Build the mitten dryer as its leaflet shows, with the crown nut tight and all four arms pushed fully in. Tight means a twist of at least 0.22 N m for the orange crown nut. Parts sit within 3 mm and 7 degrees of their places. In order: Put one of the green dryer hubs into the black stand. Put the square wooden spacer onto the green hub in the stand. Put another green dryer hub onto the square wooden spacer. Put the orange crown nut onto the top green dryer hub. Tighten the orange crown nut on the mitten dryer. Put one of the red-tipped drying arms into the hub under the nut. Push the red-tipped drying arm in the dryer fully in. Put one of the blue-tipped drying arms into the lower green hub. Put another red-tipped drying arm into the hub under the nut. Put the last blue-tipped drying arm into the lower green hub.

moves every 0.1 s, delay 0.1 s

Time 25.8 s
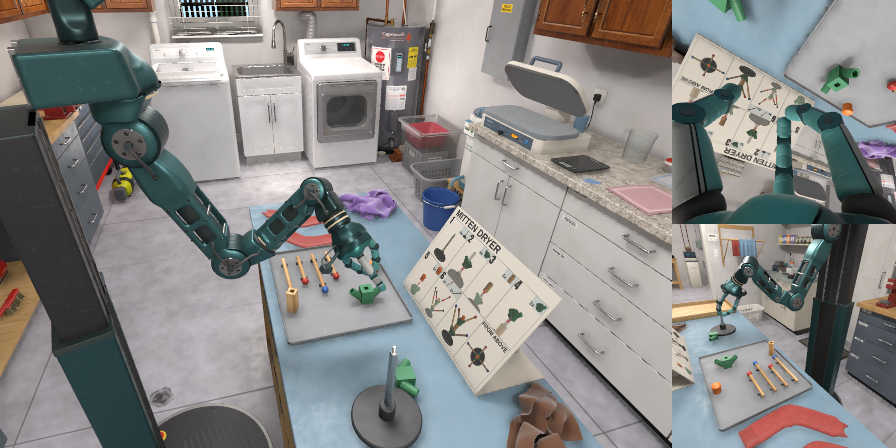C532 R524658453550585513473501596039t500437653i509505652m491505653e438647451

R499521539500503501500
R499523538500502501500
R499525537500502501500
R500527535501502500500
R500530534501502500500
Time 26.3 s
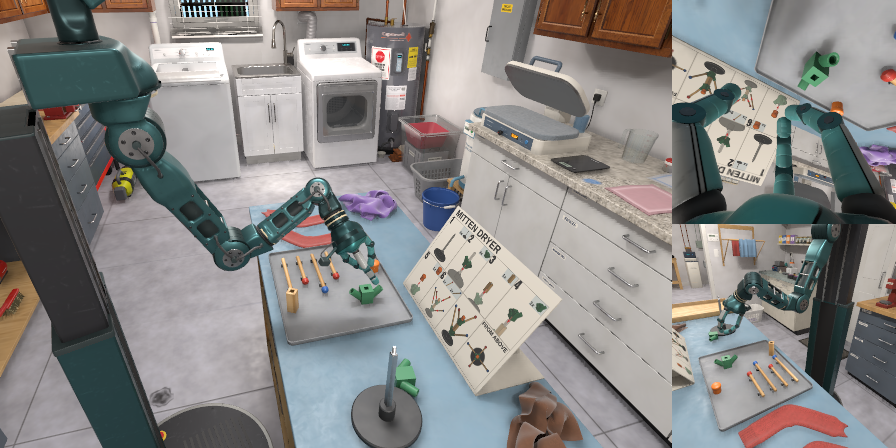C532 R524671473550586511478500598039t500437653i509505652m491505653e436647459

R499533531
R499533526500501501500
R499533519
R499531513
R499525507
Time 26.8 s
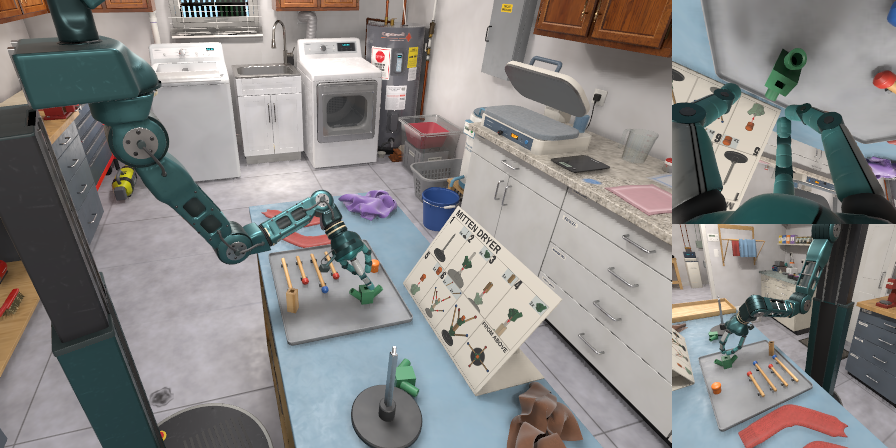C532 R523691486549587510480500598039t500437653i509505652m491505653e435646463

R500520503
R500516501
R499515500
R499514499
R500512499
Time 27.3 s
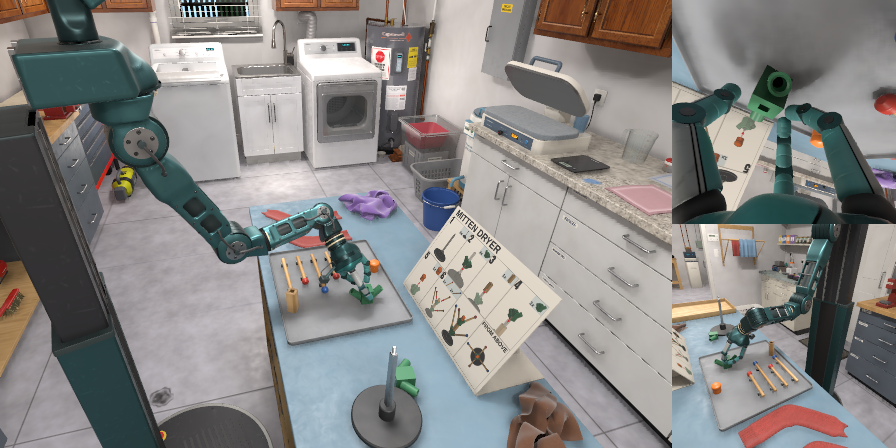C532 R523698486549587510480500598039t500437653i509505652m491505653e435646463

R501509498
R501507498
R500504498
R500502497
R500501498
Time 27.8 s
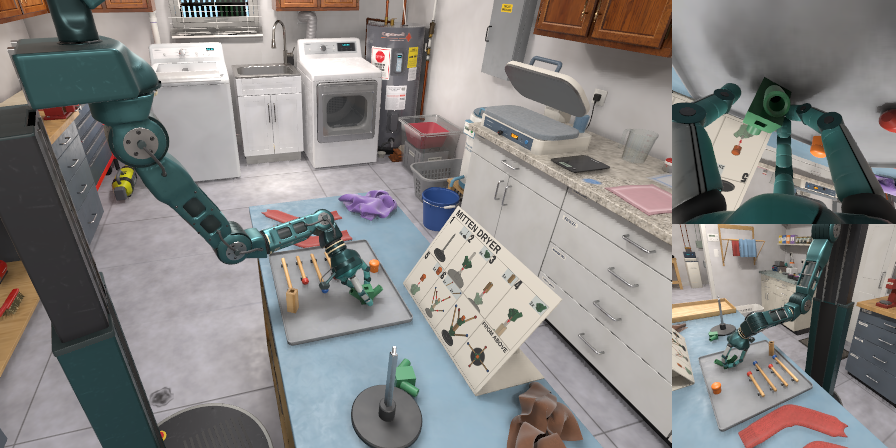C532 R523702485549587510480500598039t500437653i509505652m491505653e435646463

hold
hold
Rt500512500
Rt500514500
Rt500514500
Rt500513500
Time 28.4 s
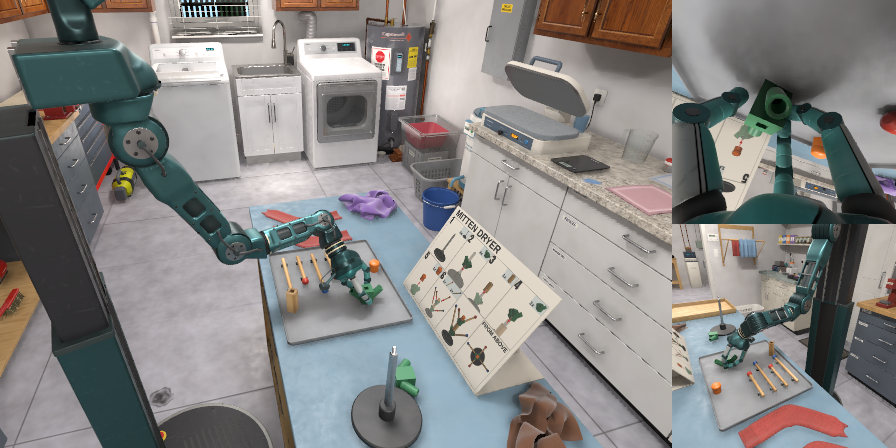C532 R523702485549587510480500598031t500449653i509505652m491505653e435646463

Rt500511500
Rt500511500
Rt500512499
Rt500514497
Rt500514497
Rt500514497i498499499m502499499
Rt500515497m502499498
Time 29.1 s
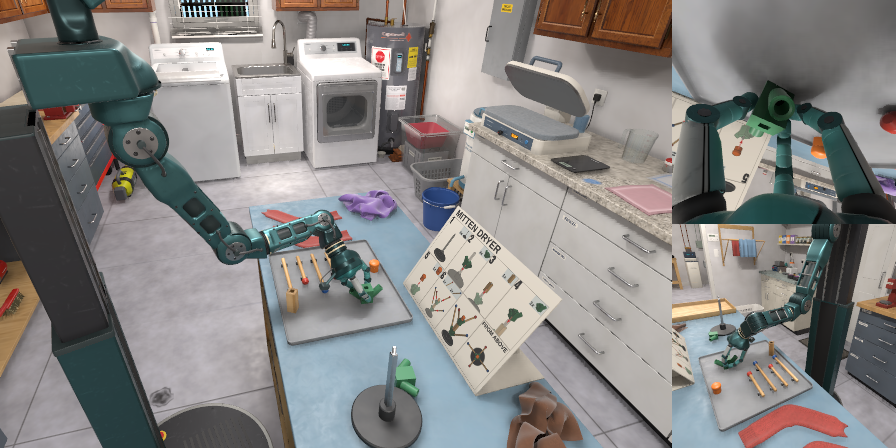C532 R523702485549587510480500598026t500458654i509505653m490506653e435646463

Ri497498499m503498498
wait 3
R500499500
R500497500
R500496500
R500496500
R499495500
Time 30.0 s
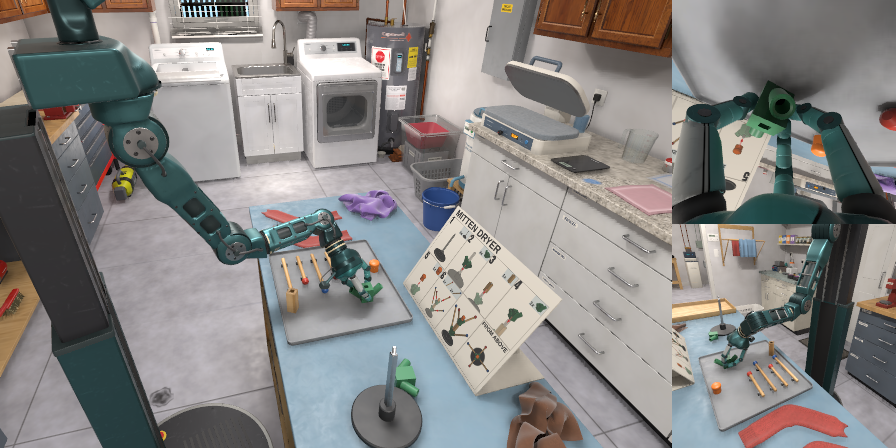C532 R523701485549587510480500598026t500458654i510506653m490506652e435647463

R499495500
R500497500
hold
hold
hold
R501496495
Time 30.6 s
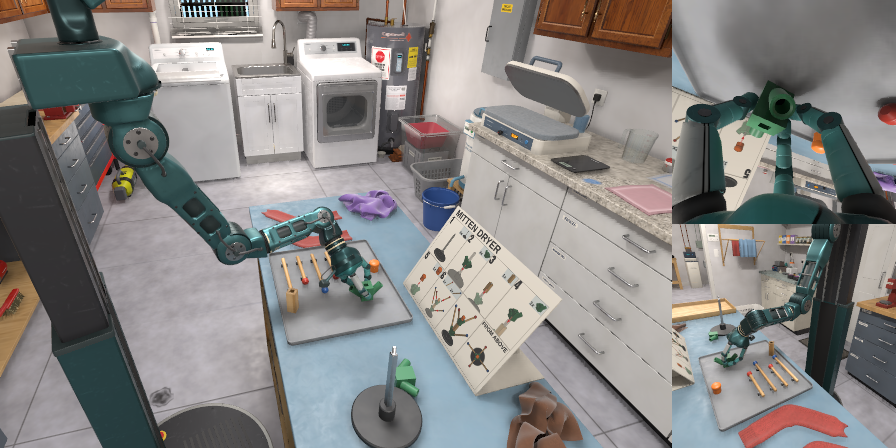C532 R523699485549587510480500598026t500458654i510506653m490506652e435647463

R501493490
R500491482
R500491476
R499489471
R498489468
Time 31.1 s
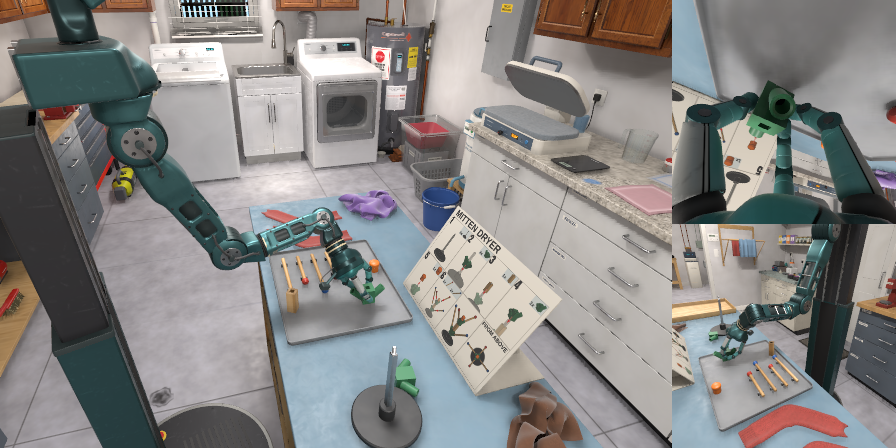C532 R523694473549587510480500598026t500458654i510506653m490506652e432649458

R497488466500499499500
R495488466
R494486467499499500500
R495485468499498500500
R495484468499498500500
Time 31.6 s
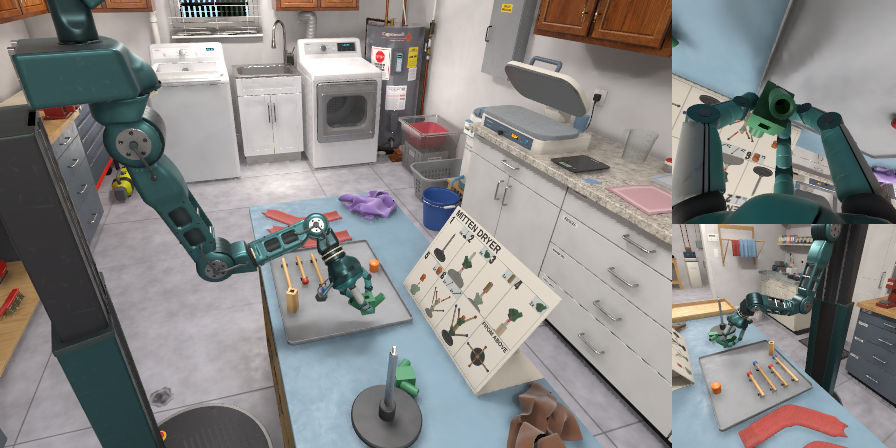C532 R521687455549587511477500597026t500458654i510506653m490506652e427651450

R496484470500498500500
R497490482
R499496494
hold
R501500501499500500500
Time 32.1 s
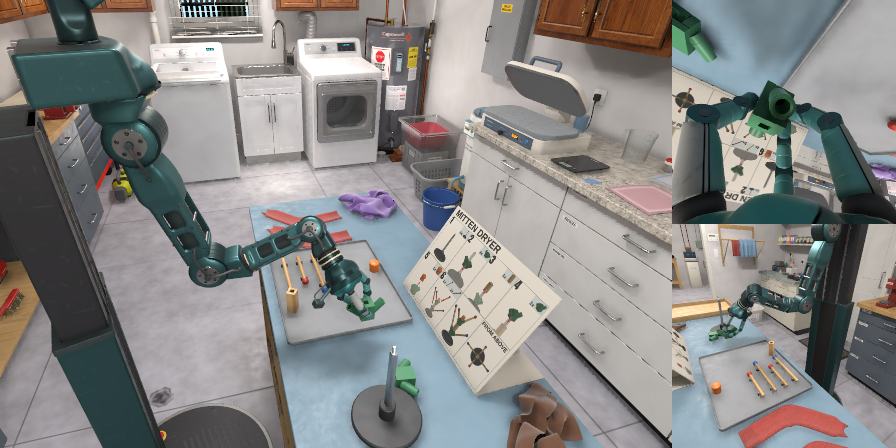C532 R520683448549587512476500597026t500458654i510506653m490506652e425652447

hold
R500499499
R499495495
R498490491500499500500
R497485486
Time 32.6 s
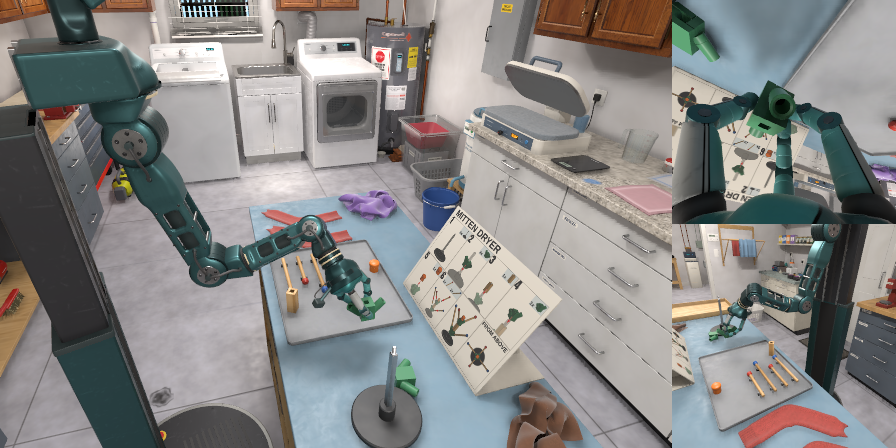C532 R520681446548587512475501597026t500458654i510506653m490506652e425652447

R497483481500498501500
R497479476500498501500
R497476474500498501500
R497475474500498501500
R497475475499498500500
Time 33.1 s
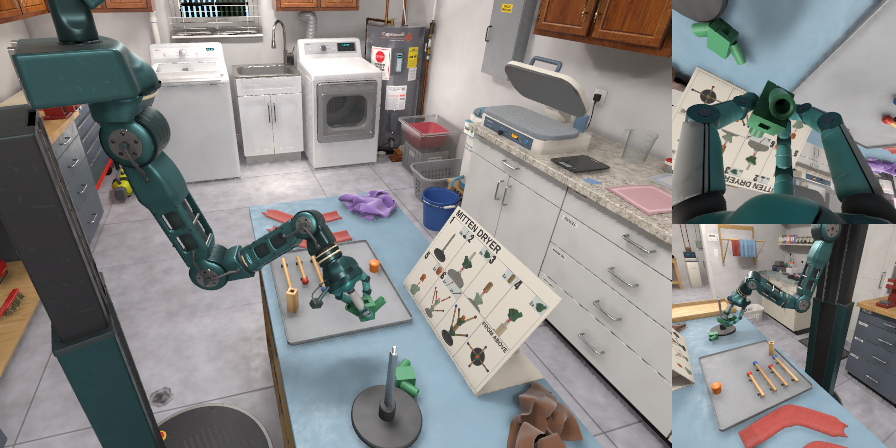C532 R518670434547587514472500596026t500458654i510506653m490506652e428651443

R498474476499498500500
R499474476500498500500
R500473476500498501500
R501472477500498501500
R502471477500498500500
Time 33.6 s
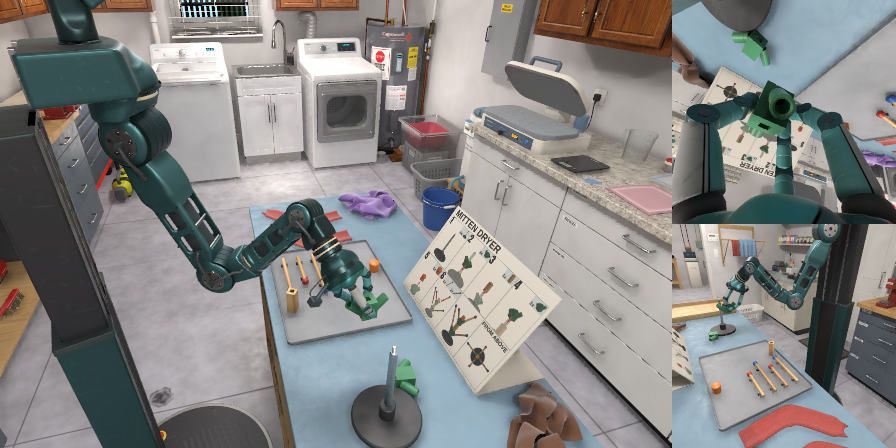C532 R518656421546588515468500595026t500458654i510506653m490506652e436648438

R502472476499498500500
R504474475499498500500
R505476473
R507479471500499501500
R509482470
